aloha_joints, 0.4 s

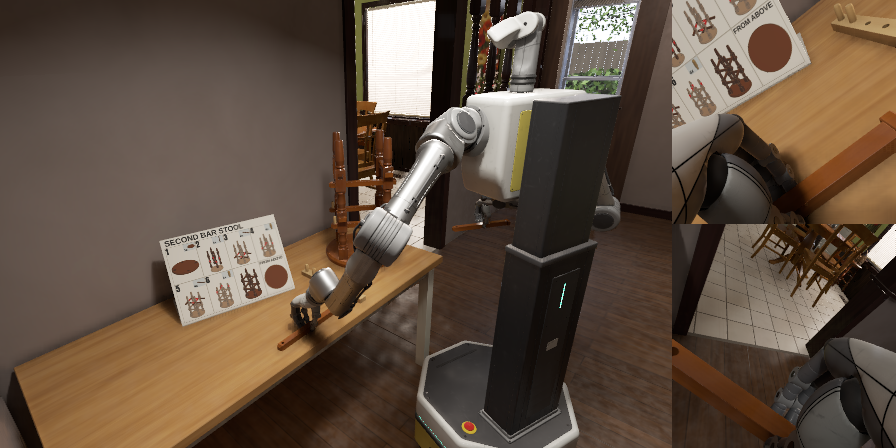R joints -16 29 -30 127 -13 -74 52, 399 -284 722, 0 0 -100, 97 -26 0, 14, tips 16 32 134, 25 63 135, 7 63 134, -12 63 131. L joints -37 59 -19 89 -24 -12 94, 250 612 618, 0 0 -100, -94 -35 0, 14, tips 16 -32 134, 25 -63 135, 6 -62 136, -11 -62 131. Torso joints 729. Base. Camera -745 968 1411, 83 -39 -39, -44 -89 -4
[-0.651, 1.028, -0.329, 1.554, -0.413, -0.214, 1.643, 0.14, 0.016, -0.032, 0.134, 0.025, -0.063, 0.135, 0.006, -0.062, 0.136, -0.011, -0.062, 0.131, -0.284, 0.499, -0.518, 2.214, -0.220, -1.291, 0.914, 0.14, 0.016, 0.032, 0.134, 0.025, 0.063, 0.135, 0.007, 0.063, 0.134, -0.012, 0.063, 0.131, 0.729, 0.000, 0.000, 0.000]

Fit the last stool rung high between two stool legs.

[-0.643, 1.027, -0.337, 1.541, -0.440, -0.209, 1.672, 0.00, 0.018, -0.061, 0.123, 0.022, -0.047, 0.129, 0.006, -0.053, 0.131, -0.011, -0.057, 0.129, -0.286, 0.499, -0.518, 2.207, -0.222, -1.282, 0.916, 0.00, 0.007, 0.058, 0.124, 0.022, 0.047, 0.128, 0.006, 0.057, 0.132, -0.012, 0.060, 0.130, 0.740, 0.000, 0.000, -0.001]
